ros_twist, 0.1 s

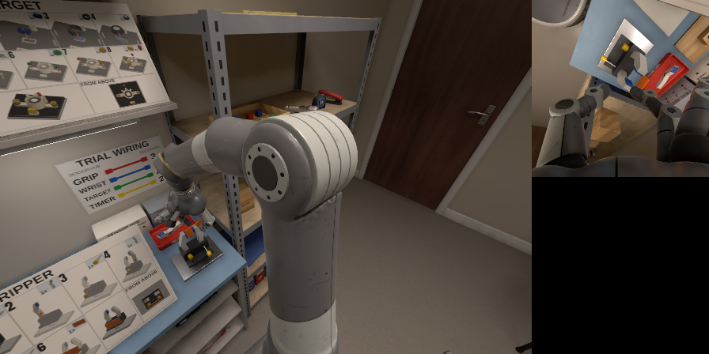R 553 9 215, 17 -4 -99, 78 61 10, 33, tips 0 -29 176, 30 123 158, 0 27 178, -30 124 157. Base. Camera 11 104 772, 65 -48 -59, -59 -80 0

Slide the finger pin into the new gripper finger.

twist: {linear: {x: -0.100, y: 0.013, z: -0.078}, angular: {x: -0.21, y: -0.23, z: 1.33}}
gripper: {position: 0.033}
thumb: {thumb_x: 0.000, thumb_y: 0.000, thumb_z: 0.000}
index: {index_x: 0.000, index_y: 0.000, index_z: 0.000}
middle: {middle_x: 0.000, middle_y: 0.000, middle_z: 0.000}
ring: {ring_x: 0.000, ring_y: 0.000, ring_z: 0.000}
cmd_vel: {linear: {x: 0.000, y: 0.000}, angular: {z: 0.00}}
